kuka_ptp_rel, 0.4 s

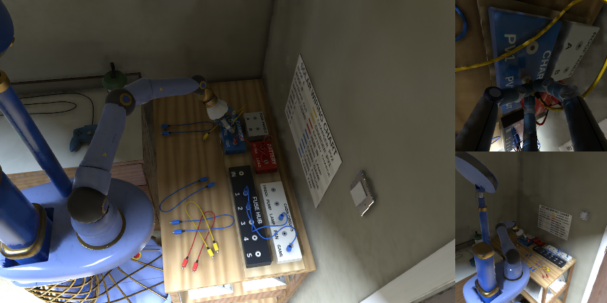R joints -76 72 -53 64 21 48 67, 563 412 857, 52 -22 -83, 76 -33 56, 5, tips 0 -6 143, 13 4 145, -12 3 145. Torso joints 530. Base. Camera 350 -536 2098, 12 55 -83, 99 -15 4

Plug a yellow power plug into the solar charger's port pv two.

PTP_REL {A1 -0.70, A2 -1.03, A3 0.33, A4 2.83, A5 0.75, A6 -3.09, A7 -0.03}
GRIP(0.0)
SET_index({index_x -1.1, index_y 1.0, index_z -0.2})
